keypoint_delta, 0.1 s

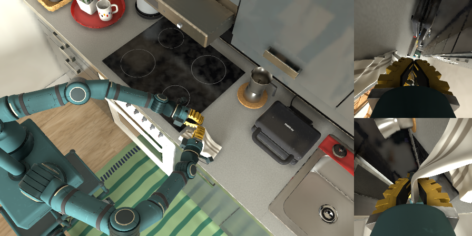R 137 1220 552, 32 14 94, -24 97 -6, 4. L 142 1232 600, 92 21 -34, 24 -97 7, 0. Camera 2226, 3 89 45, 100 -3 0

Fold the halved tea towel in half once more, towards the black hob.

R500500500501496500499504499 L500500500500500500500500500
